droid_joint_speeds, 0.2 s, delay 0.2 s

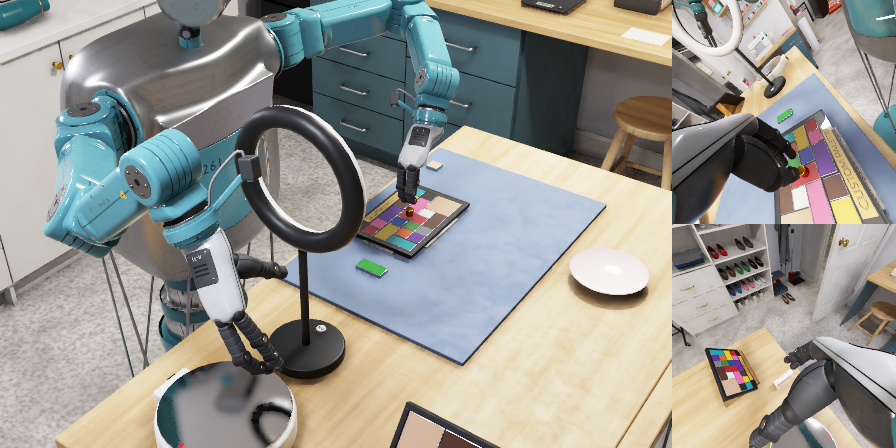R joints 103 43 -39 52 57 -102 71, 632 -432 328, 25 61 -75, 50 -75 -44, 96, tips 15 -12 123, 21 106 124, 4 106 125. L joints 108 73 -108 122 108 -47 -35, 407 226 73, 2 -2 -100, -28 96 -2, 10, tips 15 -33 124, 24 -59 125, 6 -58 126. Torso joints 283. Base. Camera 1172 -1025 1010, -50 66 -57, 80 60 -1

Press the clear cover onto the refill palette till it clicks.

[0.00, 0.00, 0.00, -0.02, 0.00, 0.01, -0.01, 0.00, 0.000, 0.000, 0.000, 0.000, 0.000, 0.000, 0.000, 0.000, 0.000, 0.20, 0.33, 0.28, -0.21, 0.40, -0.62, -0.36, 0.42, 0.000, 0.057, 0.001, 0.000, -0.056, 0.000, 0.000, -0.058, -0.001, 0.000, 0.000, 0.000, 0.00]
